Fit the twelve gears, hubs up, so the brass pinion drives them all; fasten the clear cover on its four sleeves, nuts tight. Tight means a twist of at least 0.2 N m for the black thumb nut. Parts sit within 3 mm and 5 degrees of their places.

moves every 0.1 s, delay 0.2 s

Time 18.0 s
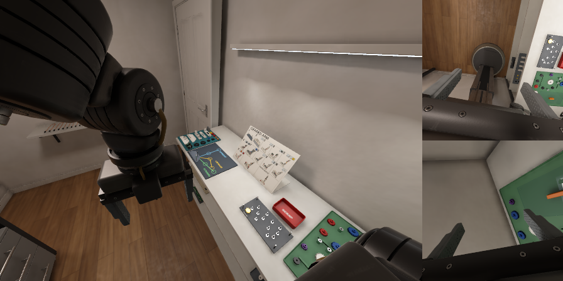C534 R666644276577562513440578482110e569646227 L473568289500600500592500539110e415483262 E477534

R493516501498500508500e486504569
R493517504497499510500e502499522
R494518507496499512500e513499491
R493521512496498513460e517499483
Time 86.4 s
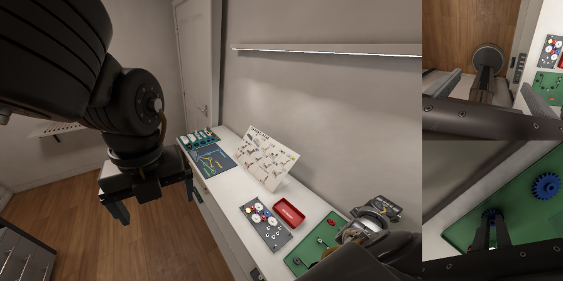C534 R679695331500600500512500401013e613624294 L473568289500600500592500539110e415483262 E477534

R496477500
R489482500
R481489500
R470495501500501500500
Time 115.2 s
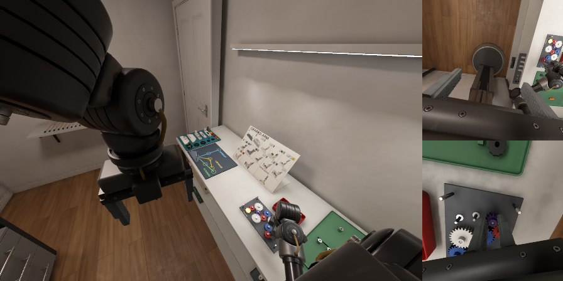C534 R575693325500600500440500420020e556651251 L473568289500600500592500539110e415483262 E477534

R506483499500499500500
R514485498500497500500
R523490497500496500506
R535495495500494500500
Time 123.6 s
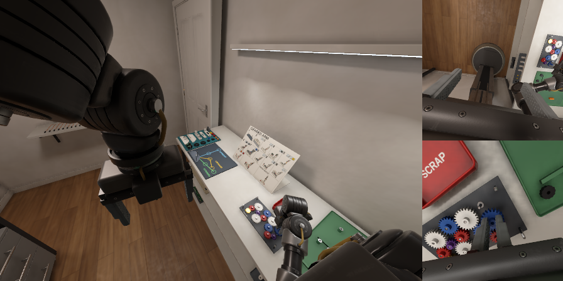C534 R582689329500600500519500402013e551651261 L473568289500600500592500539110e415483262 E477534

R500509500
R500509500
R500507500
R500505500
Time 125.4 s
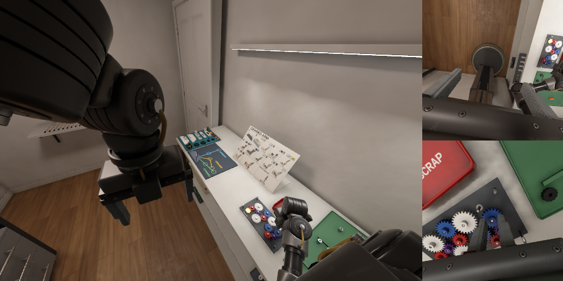C534 R583690329500600500519500402020e551651261 L473568289500600500592500539110e415483262 E477534

R544498491
R552500489
R557500487
R558499487
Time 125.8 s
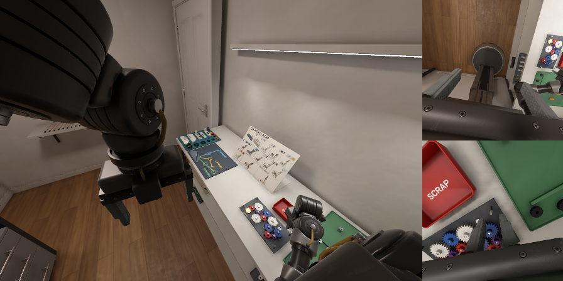C534 R596686326500600500519501402026e554651264 L473568289500600500592500539110e415483262 E477534

R558499486
R558500485
R559500483
R559500482
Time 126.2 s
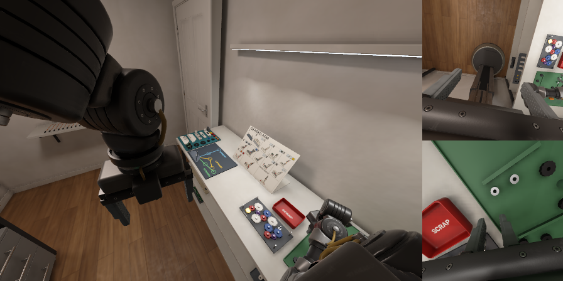C534 R619686321499600500519501402026e564650270 L473568289500600500592500539110e415483262 E477534

R557499482
R557499481
R557499480
R556499479
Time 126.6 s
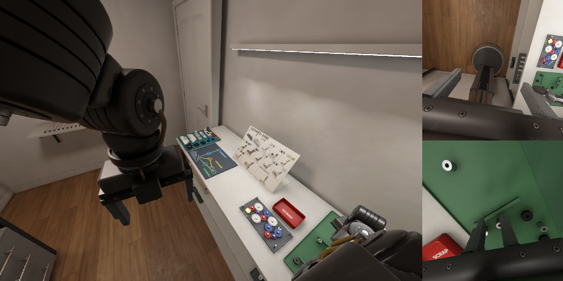C534 R643686314499600500519501402026e578647275 L473568289500600500592500539110e415483262 E477534

R556499478
R556499477
R556500476
R553500477
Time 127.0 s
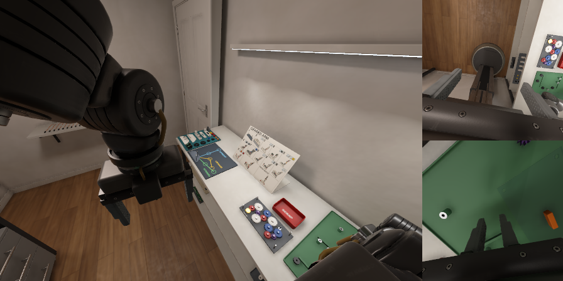C534 R666686306499600501519501402026e595641276 L473568289500600500592500539110e415483262 E477534

R547499479
R539501482
R530506486
R520509491
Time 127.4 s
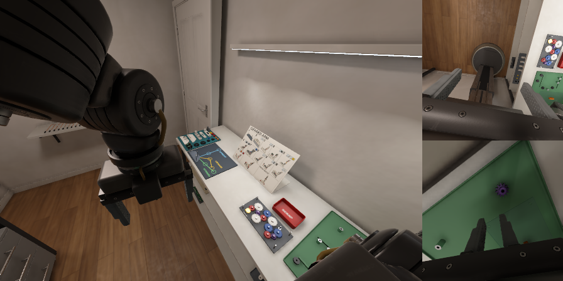C534 R687686297499600501519501402026e613631274 L473568289500600500592500539110e415483262 E477534

R511509495
R504506498
hold
R500500499
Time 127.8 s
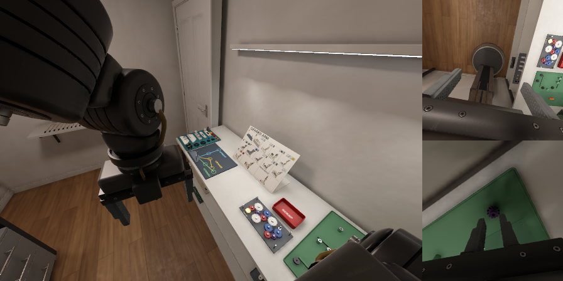C534 R696689293499600500519501402026e622623273 L473568289500600500592500539110e415483262 E477534

hold
hold
R500502500
R500505500
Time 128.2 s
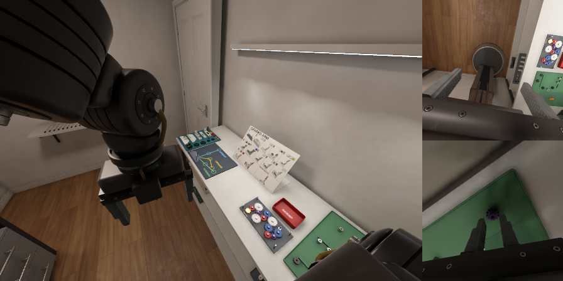C534 R697690293500600500519500402026e623623273 L473568289500600500592500539110e415483262 E477534

R500509500
R500511499
R500510499
R500507500
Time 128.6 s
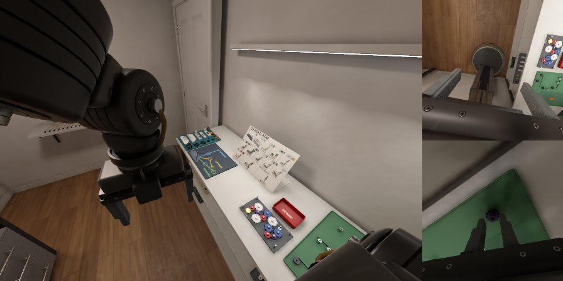C534 R697692293500600500519500402026e623623273 L473568289500600500592500539110e415483262 E477534

hold
R500501500
hold
R500500500500500500474
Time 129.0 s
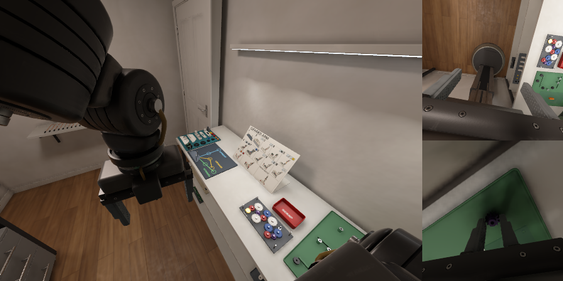C534 R697695293500600500519500402026e624622273 L473568289500600500592500539110e415483262 E477534

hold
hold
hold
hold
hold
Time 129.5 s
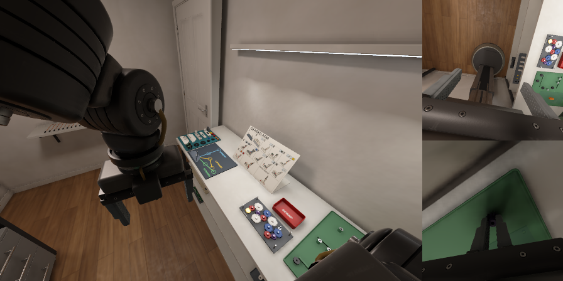C534 R697695293500600500519500402013e624621273 L473568289500600500592500539110e415483262 E477534

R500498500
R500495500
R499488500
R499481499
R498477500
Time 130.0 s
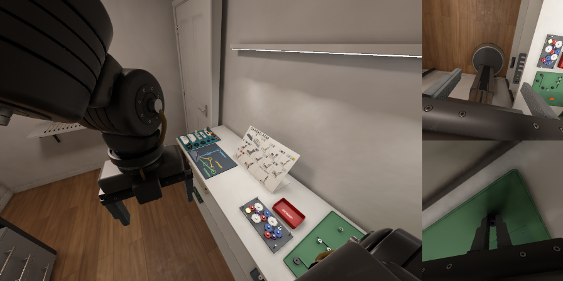C534 R697694293500600500519500402013e624621273 L473568289500600500592500539110e415483262 E477534

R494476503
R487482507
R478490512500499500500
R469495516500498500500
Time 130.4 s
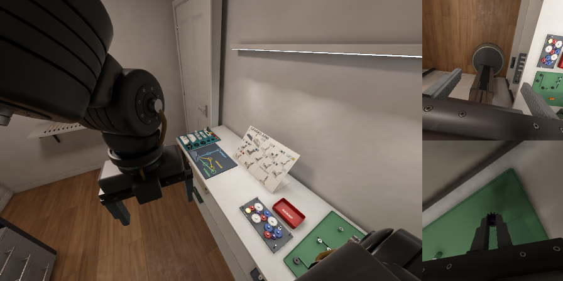C534 R695685294500600500519500402013e621624273 L473568289500600500592500539110e415483263 E477534

R459498521500497501500
R452500524500497501500
R447501526
R446501526500498500500
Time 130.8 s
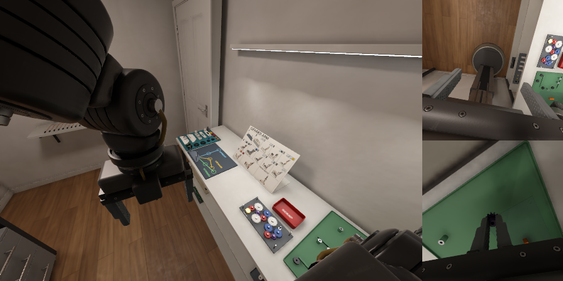C534 R682683300500600500522500402013e610633275 L473568289500600500592500539110e415483262 E477534

R445500526e459518508
R444501526500498501500
R444501524500498501500
R444501523500498501500
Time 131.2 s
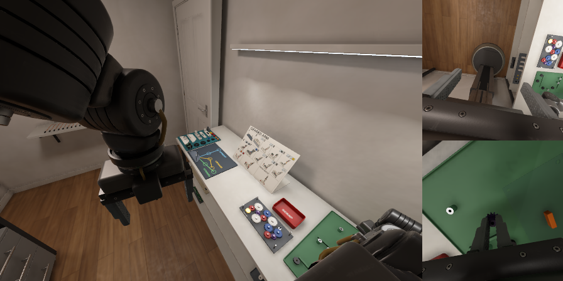C534 R660683311501600500524500403013e593642277 L473568289500600500592500539110e415483262 E477534

R443500522500497501500
R444500521500497501500
R442501521501497501500
R443501519501496500500
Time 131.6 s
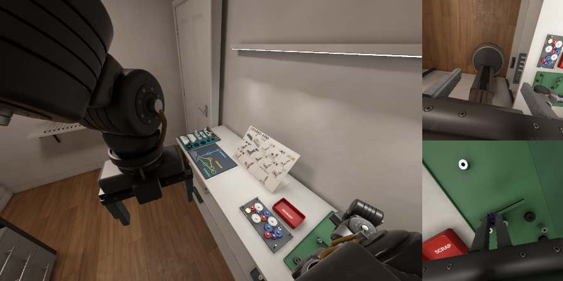C534 R637683320500600500528500404013e578647277 L473568289500600500592500539110e415483262 E477534

R442501518500495500500
R443500517500495501500
R443500517500496501500
R448501515500496501500
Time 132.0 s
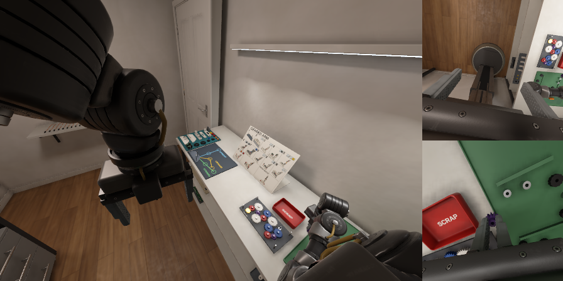C534 R614683328501600500533500406013e564650274 L473568289500600500592500539110e415483262 E477534

R453501513500496501500
R463504510500496501500e484501496
R474508507500497500500e489501496
R483511504
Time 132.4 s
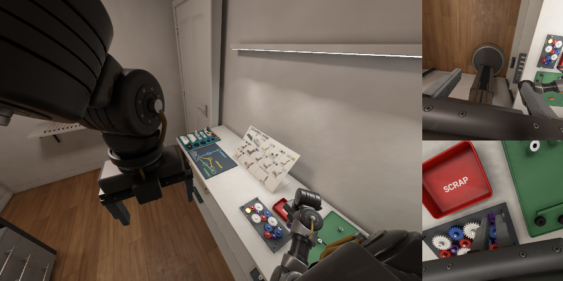C534 R594683334500600500538500408013e556651271 L473568289500600500592500539110e415483262 E477534

R492510502
R498507501
R500503500
hold
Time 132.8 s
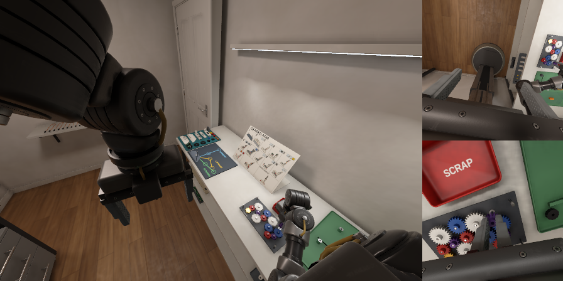C534 R588687335500600500540500408013e553651269 L473568289500600500592500539110e415483262 E477534

hold
R500501500
R500502500500499500500
R500503500
R500504500
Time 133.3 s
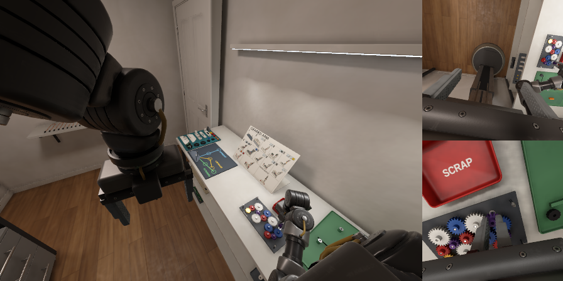C534 R588688335500600500540500408013e553651269 L473568289500600500592500539110e415483262 E477534

R500506500
R500508500
R500510500
R500509500
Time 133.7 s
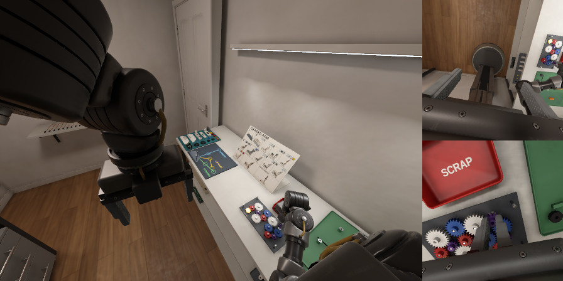C534 R588690336500600500541500409013e553651268 L473568289500600500592500539110e415483262 E477534

R500506500
R500504500
hold
hold
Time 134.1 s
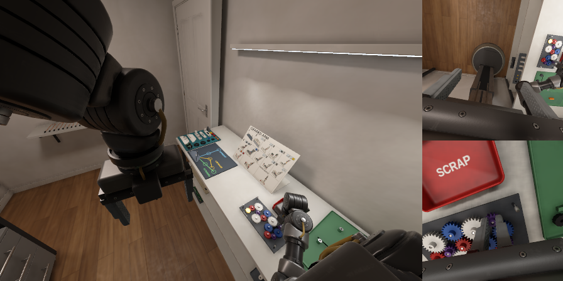C534 R588693335500600500541500409013e554651267 L473568289500600500592500539110e415483262 E477534

hold
R500500500500500500510
R500500500500500500507
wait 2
R500498500
